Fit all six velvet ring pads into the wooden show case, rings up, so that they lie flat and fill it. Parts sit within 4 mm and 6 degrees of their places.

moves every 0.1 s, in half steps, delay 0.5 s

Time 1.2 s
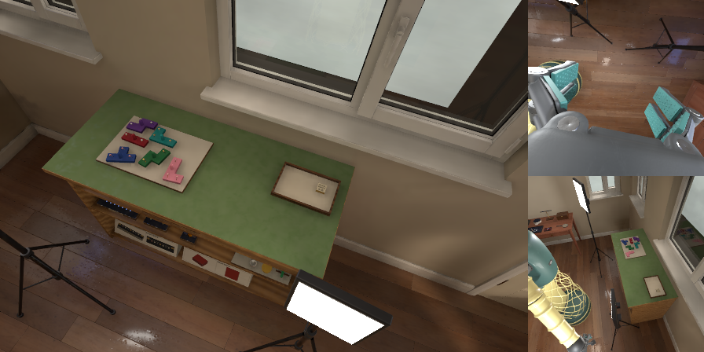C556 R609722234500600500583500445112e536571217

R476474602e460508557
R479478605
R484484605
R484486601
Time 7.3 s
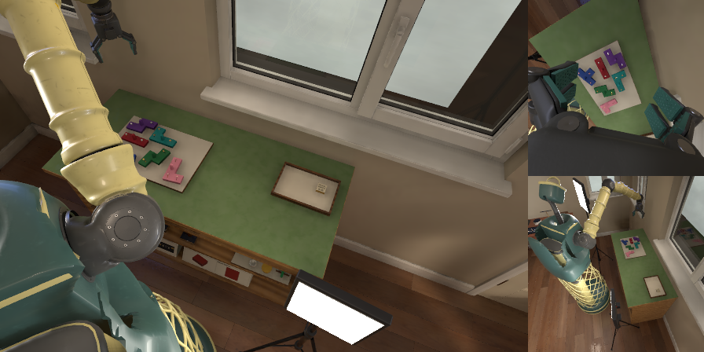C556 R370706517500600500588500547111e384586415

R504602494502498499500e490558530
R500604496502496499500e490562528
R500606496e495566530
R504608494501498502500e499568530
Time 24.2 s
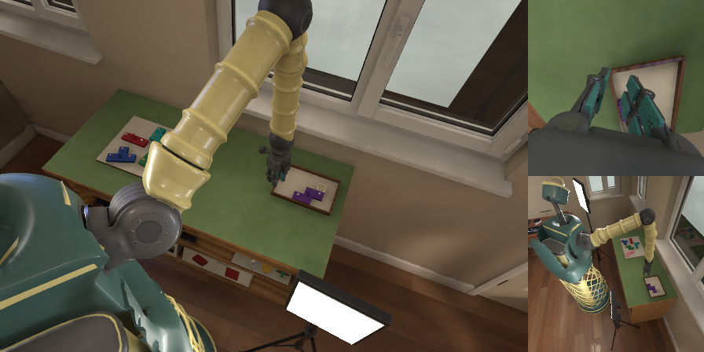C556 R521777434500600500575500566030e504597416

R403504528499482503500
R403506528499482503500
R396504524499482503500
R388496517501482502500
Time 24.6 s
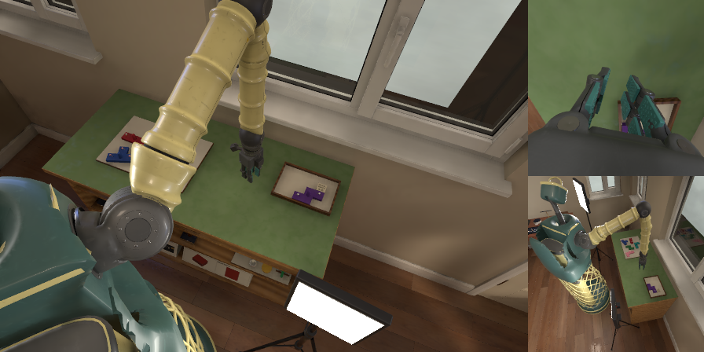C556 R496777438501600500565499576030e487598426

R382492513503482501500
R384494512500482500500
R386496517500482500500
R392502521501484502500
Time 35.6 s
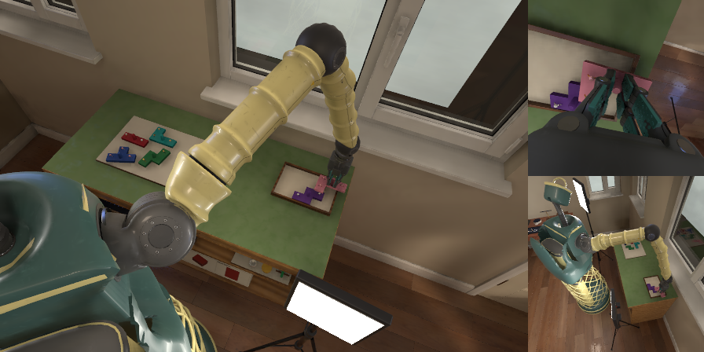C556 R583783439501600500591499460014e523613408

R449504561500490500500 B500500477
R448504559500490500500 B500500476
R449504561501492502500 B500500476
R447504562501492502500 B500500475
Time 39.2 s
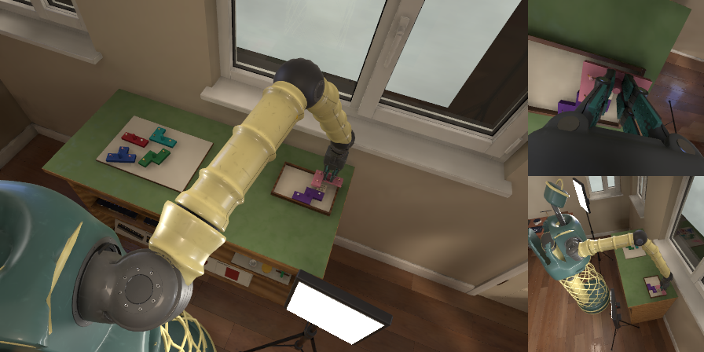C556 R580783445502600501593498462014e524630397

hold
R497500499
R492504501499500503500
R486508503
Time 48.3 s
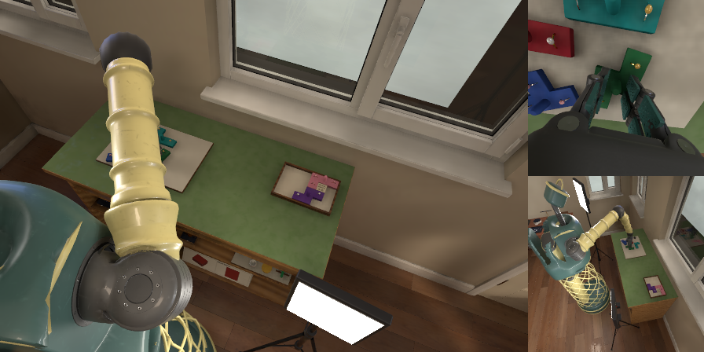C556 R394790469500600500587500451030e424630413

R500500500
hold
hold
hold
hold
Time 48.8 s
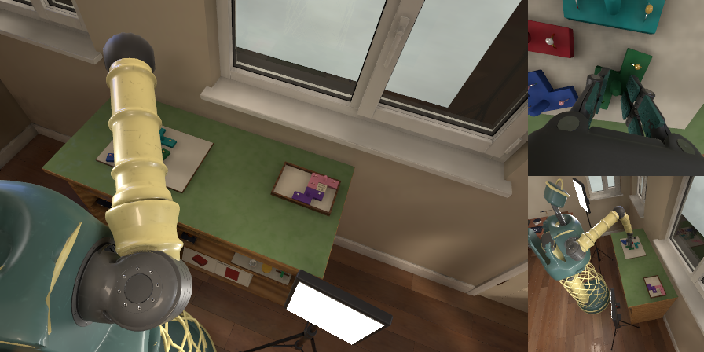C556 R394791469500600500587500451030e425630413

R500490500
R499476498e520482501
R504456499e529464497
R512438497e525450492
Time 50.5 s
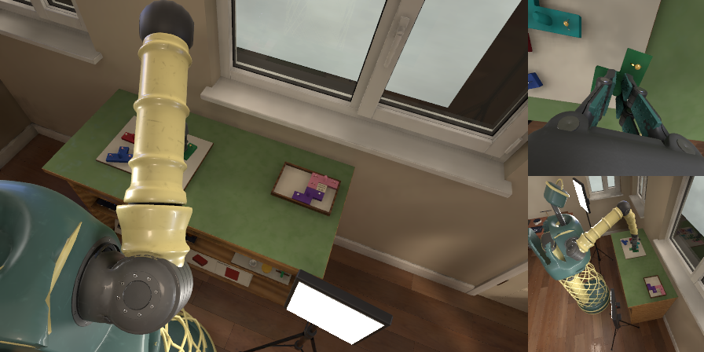C556 R429772462499600500589501454012e454608410

R601498479499498498500
R597494479499498498500e580494479
R599494478499498498500e583496476
R601496477500496500500e580500474
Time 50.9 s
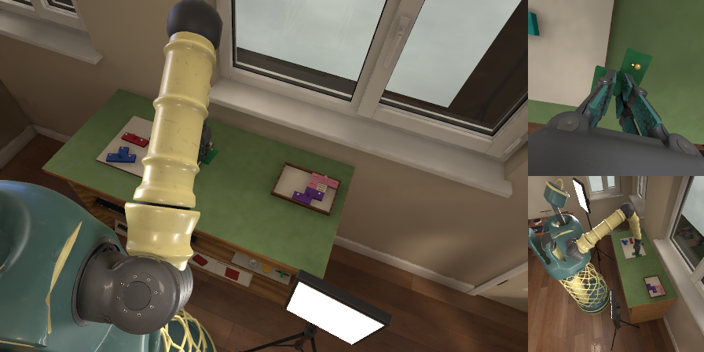C556 R451772457499600500590501456012e469606408

R601498479
R602496481500498500500
R602496481499498498500
R603498478499498498500
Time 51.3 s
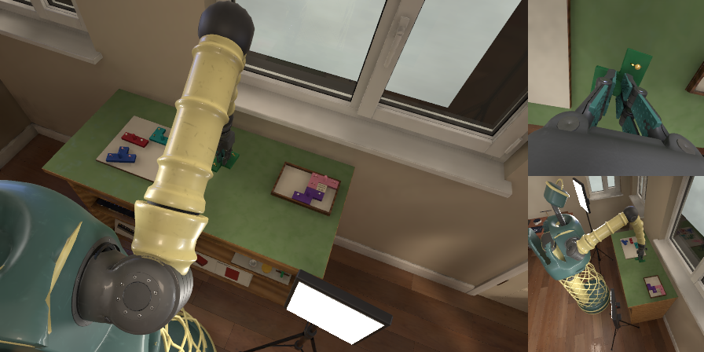C556 R474772453500600500590500457012e486604404

R603500476500498500500
R603500476500498500500e583510454
R601500477500496500500
R601504477
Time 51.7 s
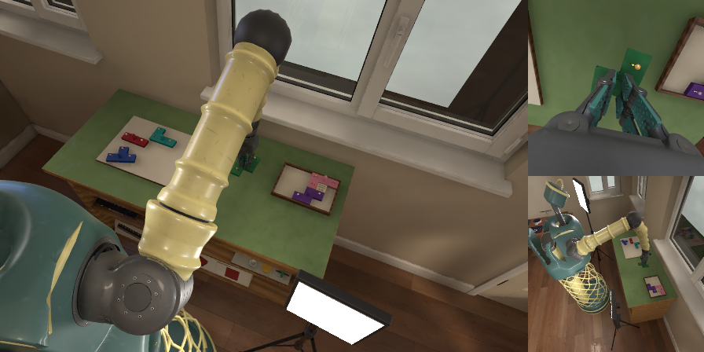C556 R496771448499600500591500459012e504604398

R601510477499498498500
R589522480
R569540485501498497500
R542548492
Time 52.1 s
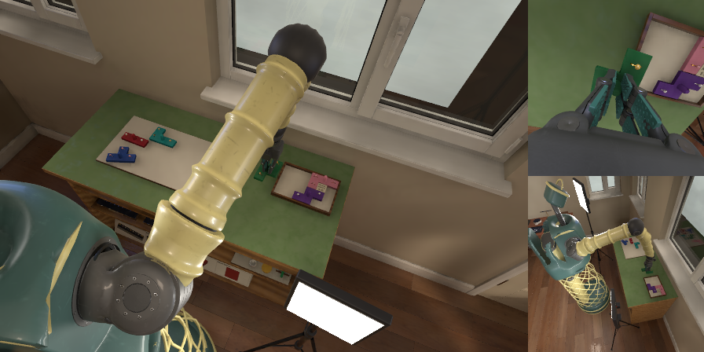C556 R519771443500600500592500460012e522606389

R516546498
R501536502500500500500e512534504
R496524500e510526503
R499514498e501512504
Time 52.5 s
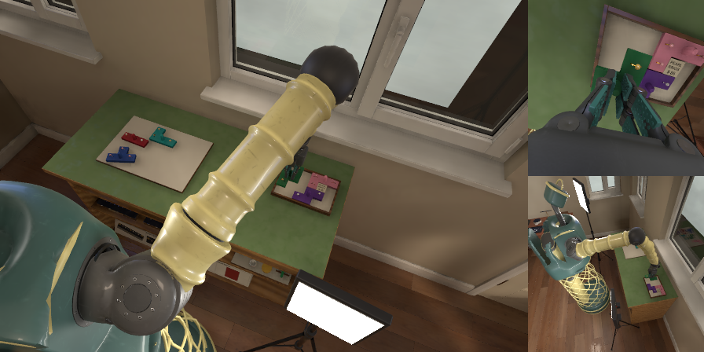C556 R541774438500600499593500462012e536611380

R497508499
hold
R497500499
hold
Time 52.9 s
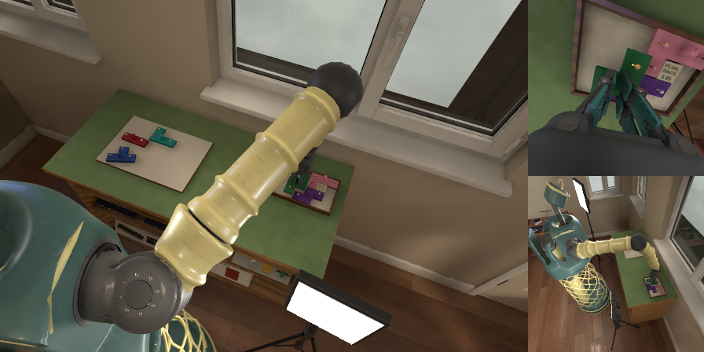C556 R547784438500600499593500463012e540620381

hold
R500498500
hold
hold
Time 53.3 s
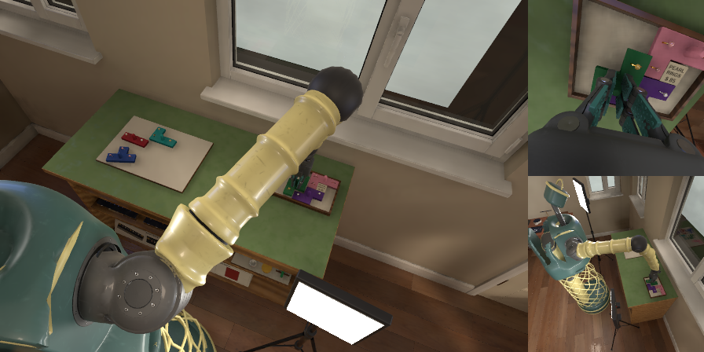C556 R547787437500600499593500463012e540622382

hold
hold
R496498500
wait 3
R501500502
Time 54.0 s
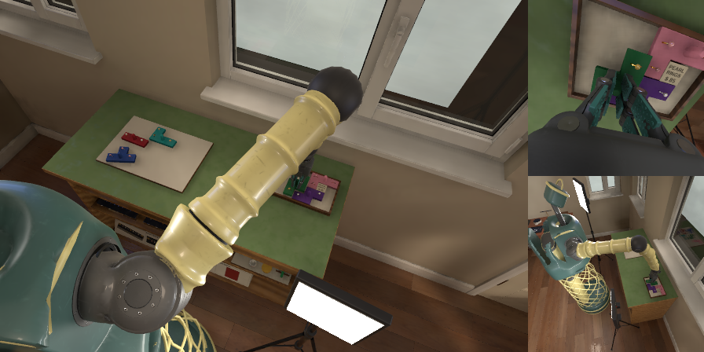C556 R547787437500600499593500463012e541622382

R500504504
R498506505
R499508503
R498508501
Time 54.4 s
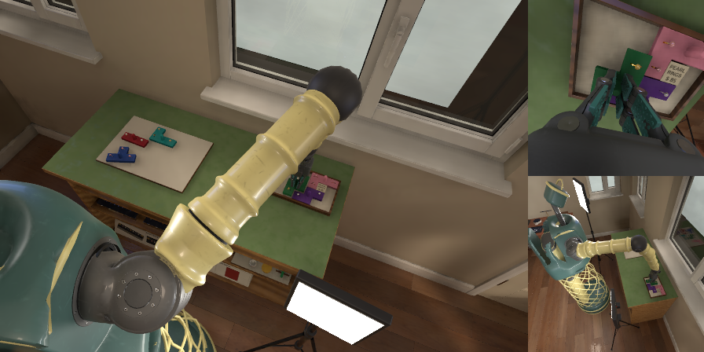C556 R546787437500600499593500463012e540622382

R499508498
R499508498
R501508497
R500508496
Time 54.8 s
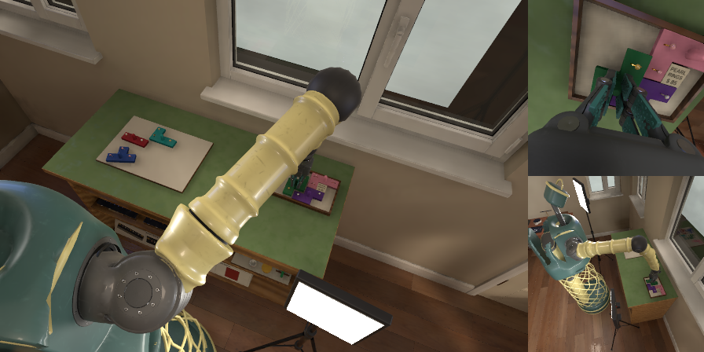C556 R546788438500600499593500463012e540623382

R500510496
R501510497
hold
hold
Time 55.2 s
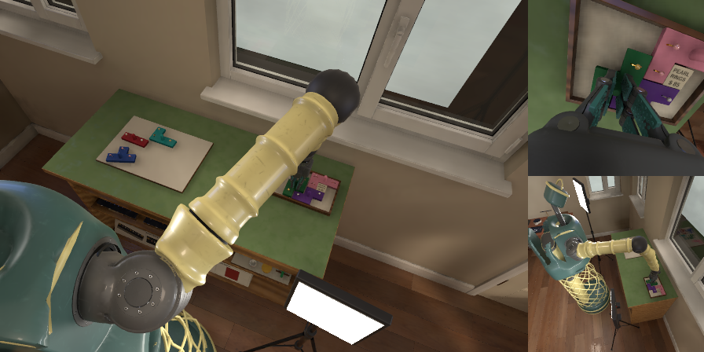C556 R547790438500600499593500463012e540625383

R497500499
hold
R497500499500500500519
hold
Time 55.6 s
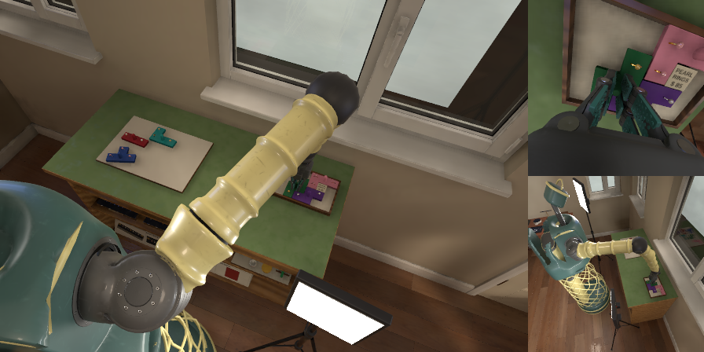C556 R547792437500600499593500463012e540627383

R500498500
hold
R498496501
R498486501
R498470501
R490450502
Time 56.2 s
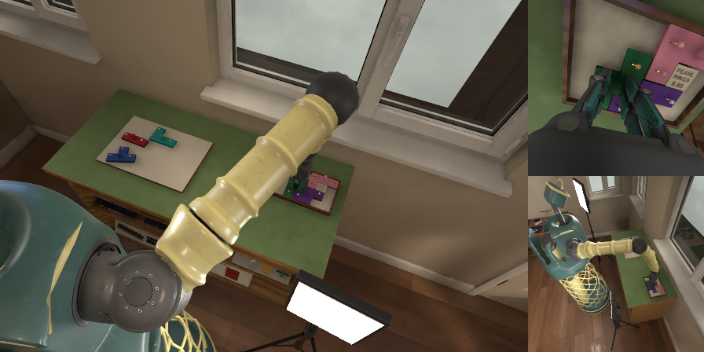C556 R547792437500600500593500463031e540627383

R479436506
R450440516
R423456524
R404474530e439470535
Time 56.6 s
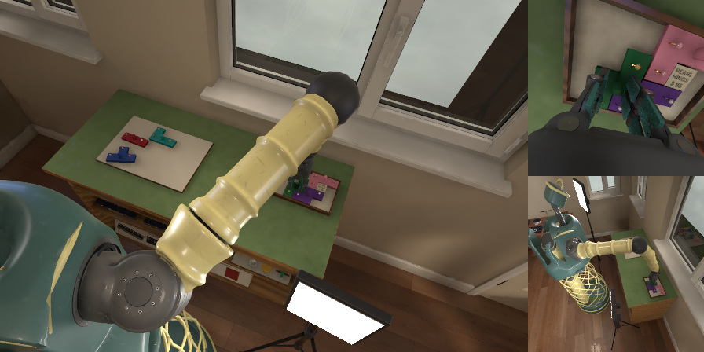C556 R547791438500600500593500463031e540626383

R399488532e436482540
R396494531e432490545
R399496532
R400498529
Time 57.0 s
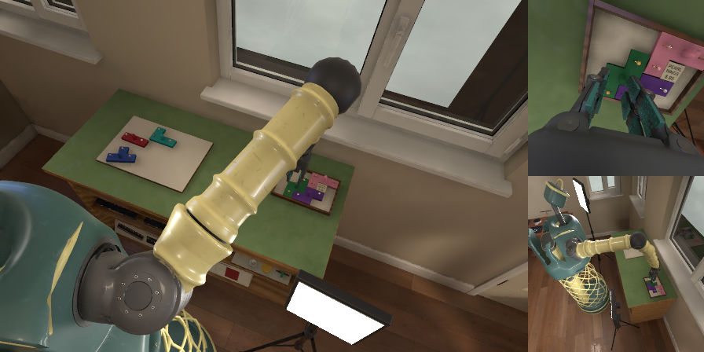C556 R542779439500600500593500463031e537615382

R400498529
R398500530
R396500531
R399500532e432504529
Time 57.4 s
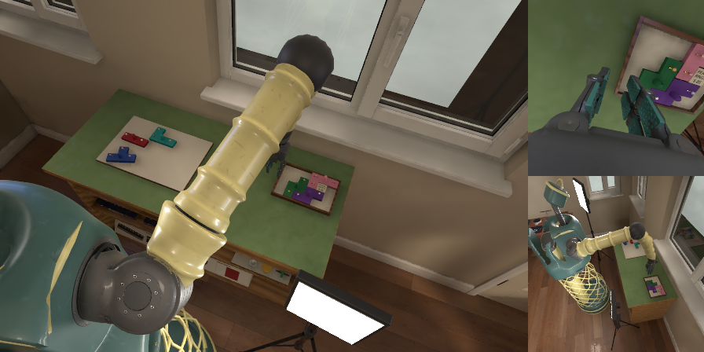C556 R520776446500600500593500463031e522611391

R399500532e433506527
R400502531e430504524
R398500530e427508523
R398500530e428508520
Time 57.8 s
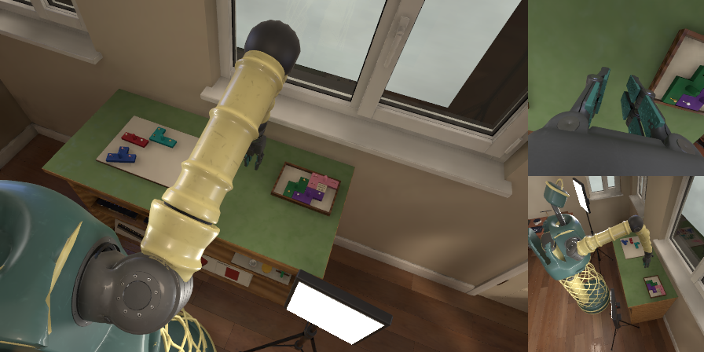C556 R498775453500600500593500463031e505610400

R400500531e432510519
R400500531e433512516
R400500531e432514514
R399500532e434516513
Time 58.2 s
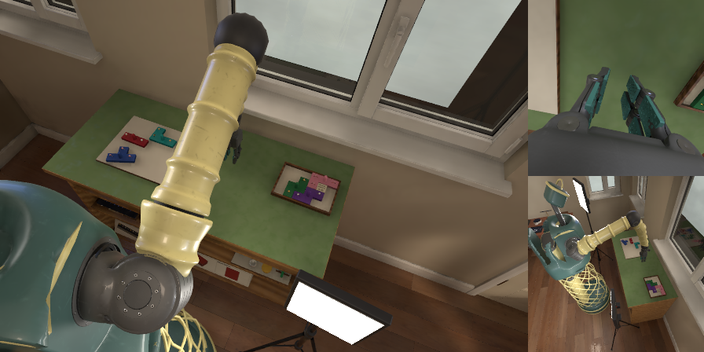C556 R476776460500600499593500463031e489611406

R397500533
R397500533
R395498533
R397500533
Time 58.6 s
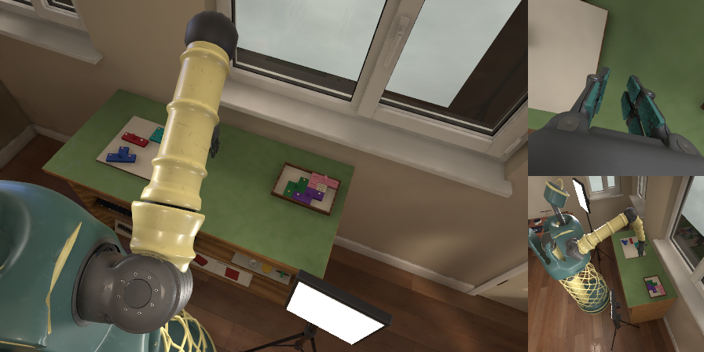C556 R453776466500600499593500463031e473613411

R396500531503502501500
R399498532e439530505
R399498532e444536505
R399502532
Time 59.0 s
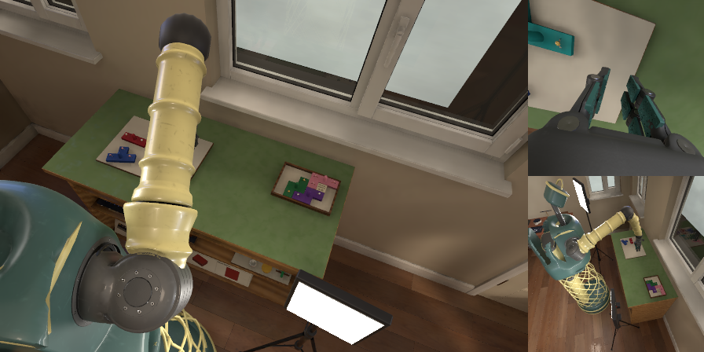C556 R431776474500600499593499463031e457617413

R397502533
R396500531e464554506
R398500530e482564509
R414508528e480568508
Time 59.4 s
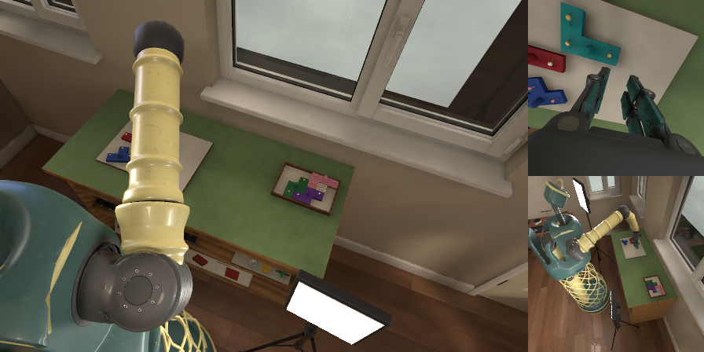C556 R408776481500600500593500462031e442623415

R430514524e481566506
R452520515e486554503
R473524507e494542502
R490518502e503526503
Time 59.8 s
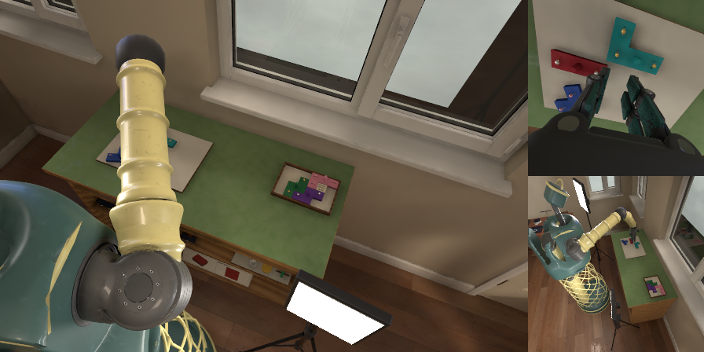C556 R385776488500600500593500462031e431634415

R500508500e509514505
R502504499e510506503
R499502498500500500500
hold
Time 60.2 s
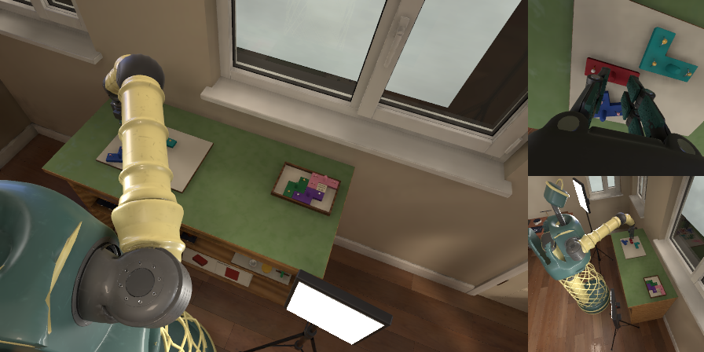C556 R369779493500600500593500462031e427648416

hold
R502500499
hold
R503500501
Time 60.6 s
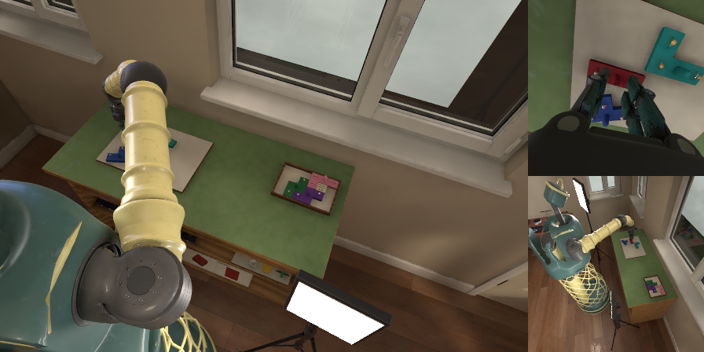C556 R368781493500600500593500462031e428652417

R503500501
hold
hold
R499512498
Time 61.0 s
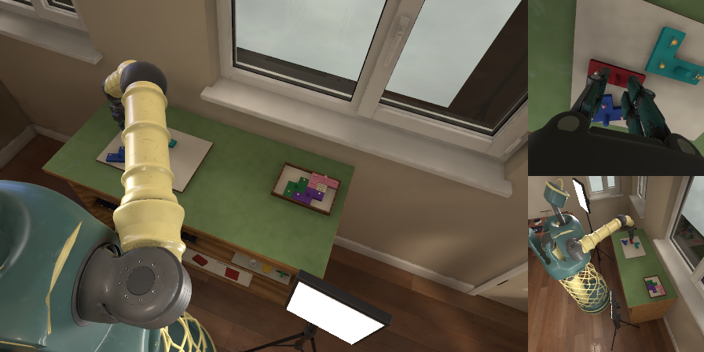C556 R368781493500600500593500462031e428652417

R499524498
R499534498
R499534498
R499526498
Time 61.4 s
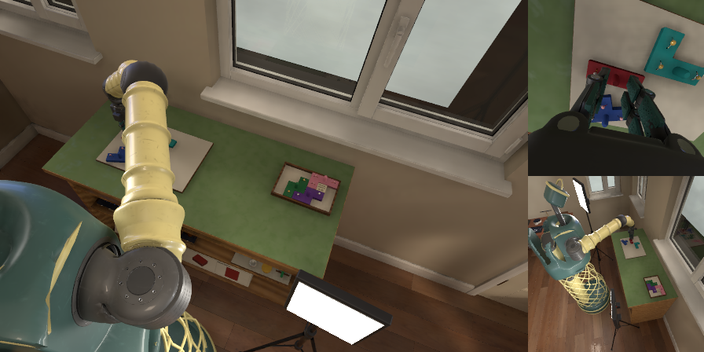C556 R368781493500600500593500462031e428652417

R501516497
R502508499
R500502500
R498500501
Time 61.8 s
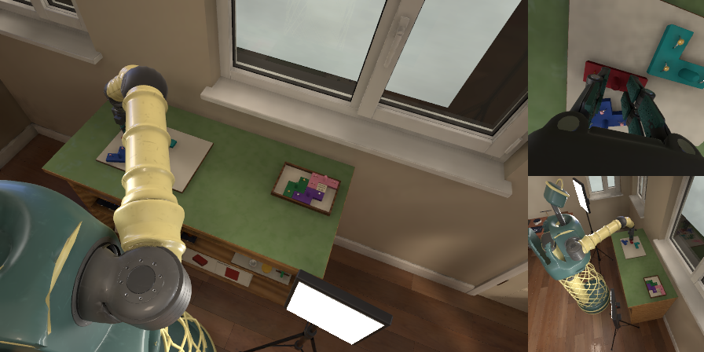C556 R368787493500600500593500462031e427656417

hold
hold
hold
hold
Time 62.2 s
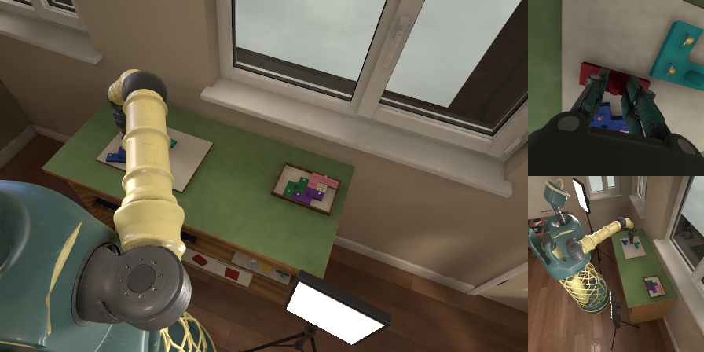C556 R368790493500600500593500462031e427659417

hold
hold
R498498501
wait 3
R499500498500500500469
hold
hold
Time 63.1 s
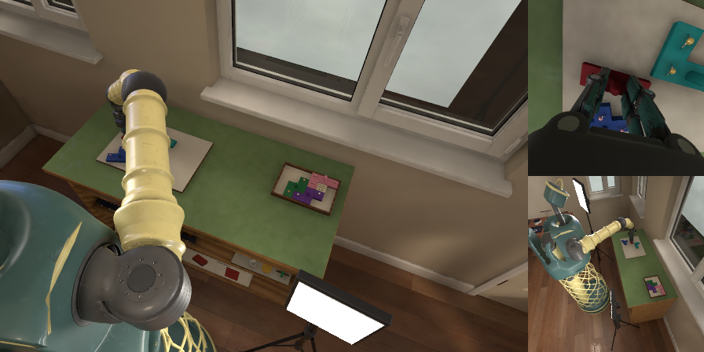C556 R368790493500600500593500462031e426659417

hold
hold
hold
R500492500
R501476502
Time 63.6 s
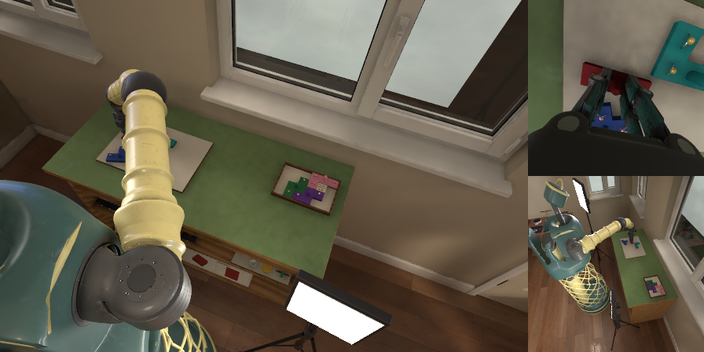C556 R368790493500600500593500462017e426659417

R504454500
R510434494500502500500
R530428490500508500500e533422502
R562438484498518501500e555420502
R587460476498524501500e565424500
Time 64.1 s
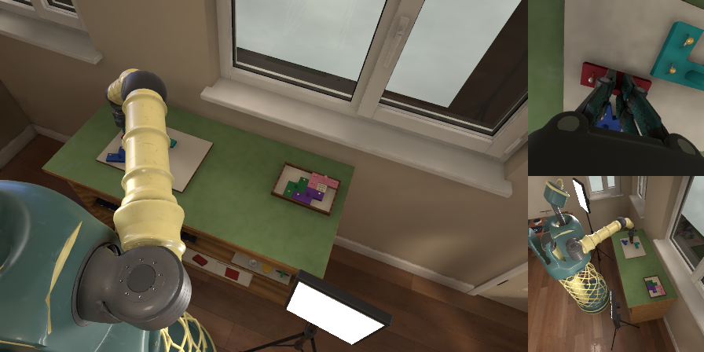C556 R368789493500600500593500462012e426659417

R600480469498528501500e566432497
R604494465497528499500e561444495
R604500465497528499500e559456496
R605502467497528499500
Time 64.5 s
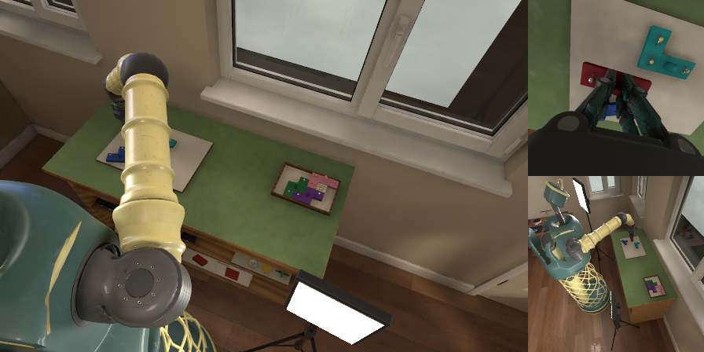C556 R373776491500600501591500458012e430645417

R604502469500528500500
R604500469500528500500
R601498468499528498500e554466489
R600500469497528499500e554472489
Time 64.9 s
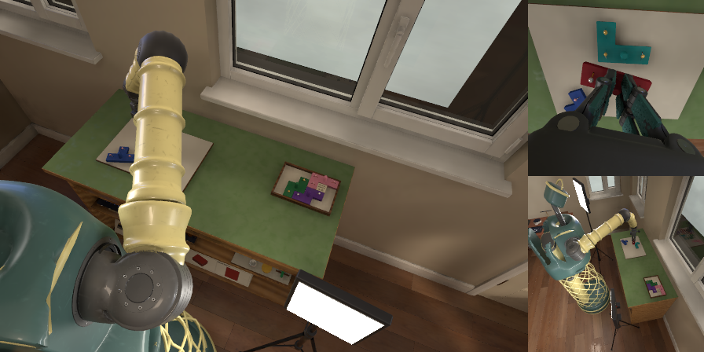C556 R394772485500600501580501440012e444630416

R601502473498528501500e551474488
R605502471500528500500e553476487
R604498469499528498500e554474485
R603496467499528498500e554476485
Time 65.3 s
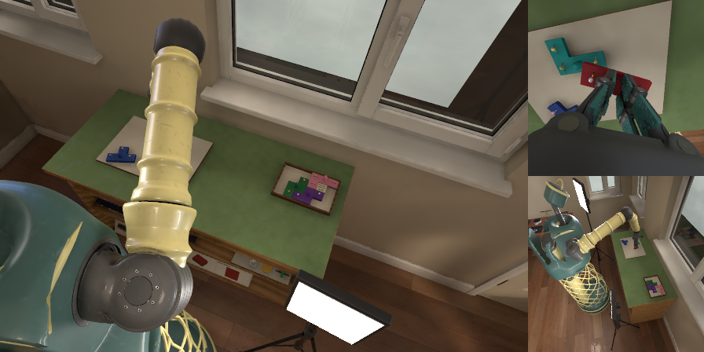C556 R418772478499600501565501424012e455620414

R601498468500526500500
R604498469500526500500
R602498470497528499500
R600498469497528499500
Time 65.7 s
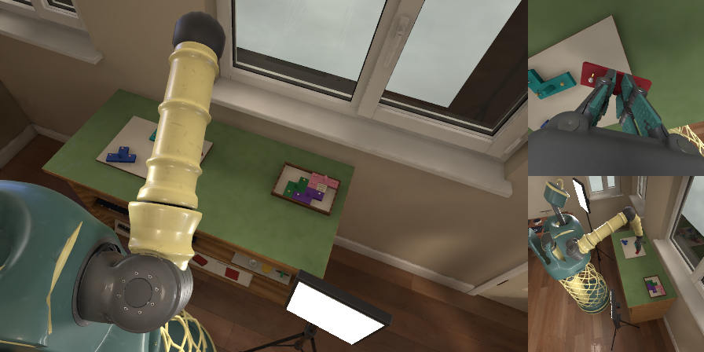C556 R440772471499600501548501412012e467615412

R600498469499528498500e556488480
R599498467500528500500
R601498466500528500500
R601498468500528500500
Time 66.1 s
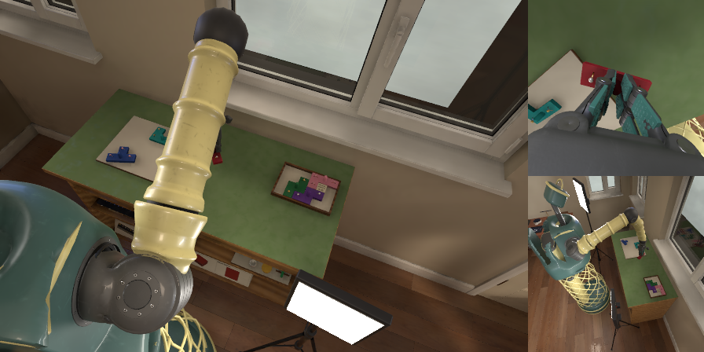C556 R463772465499600501528501404012e480610408

R601498468499526498500
R603498467499528498500e562498471
R602500470499528498500
R604506469500528500500
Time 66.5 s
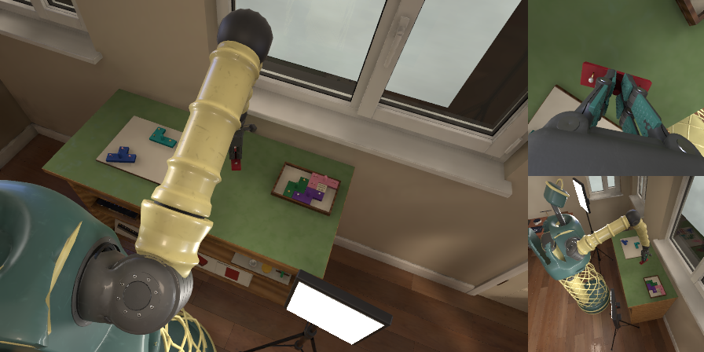C556 R486772458499600500507500400012e493607404

R602510470500528500500
R588522473499524498500
R568540477499518498500e542536492
R542548486499512498500
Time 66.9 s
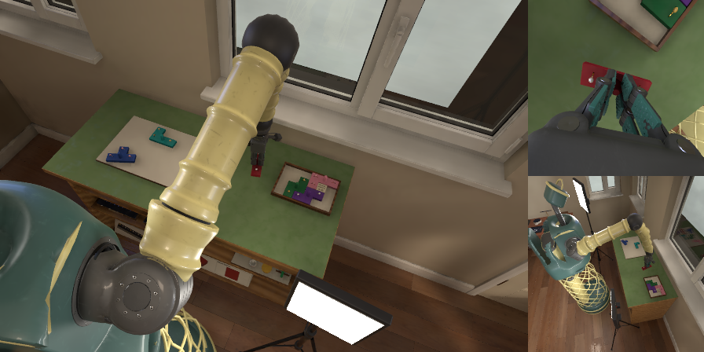C556 R508772451500600500485500401012e506606398

R519548493
R504538499
R497526499502500499500
R498512501
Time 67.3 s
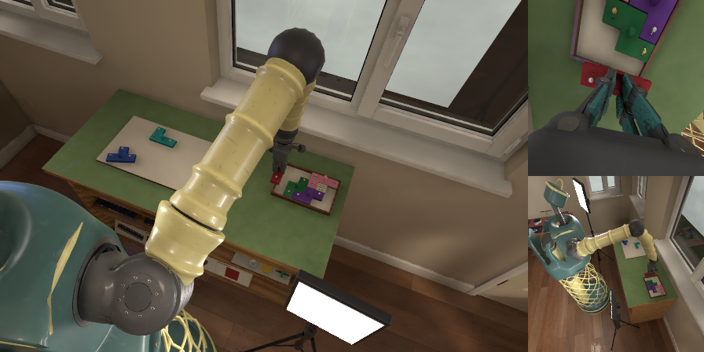C556 R529776445500600500467500406012e519609392

hold
R500502500
hold
hold
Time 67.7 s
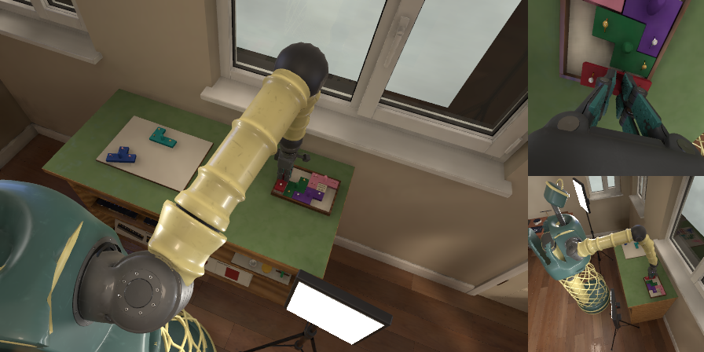C556 R534785443500600499463500407012e523618394

hold
R497498499
hold
R498498501
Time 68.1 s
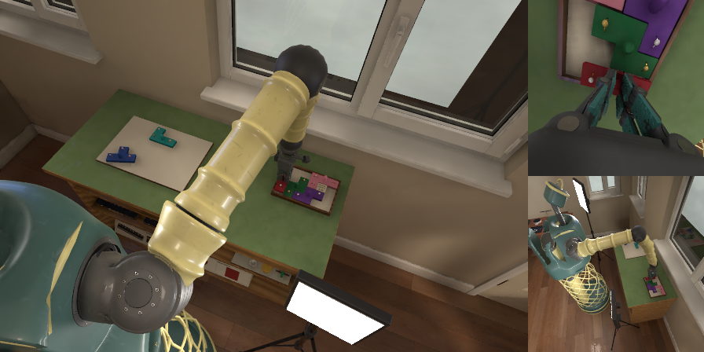C556 R534787443500600500463500407012e523619394

R496498500
hold
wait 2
R500500500
R501504502
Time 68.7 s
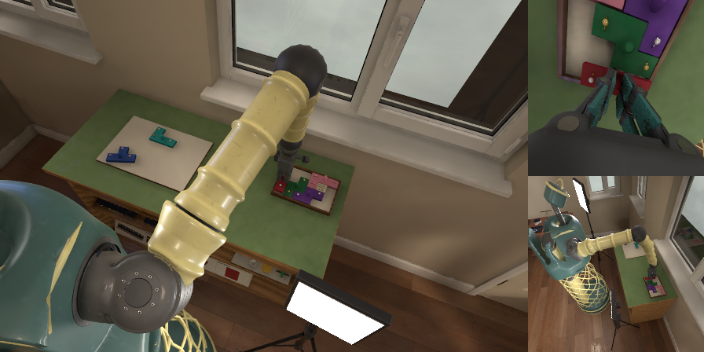C556 R533787443500600500463500407012e523619394

R499506503
R498506501
R498506501
R500508500
R497510499
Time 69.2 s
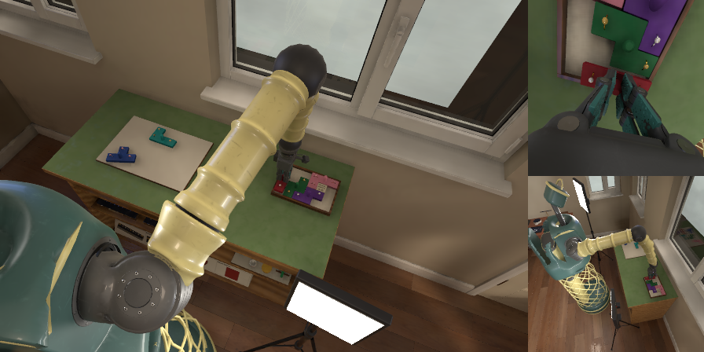C556 R533787443500600500463500407012e522619394

R497510497
R497510497
R497510499
R497508499
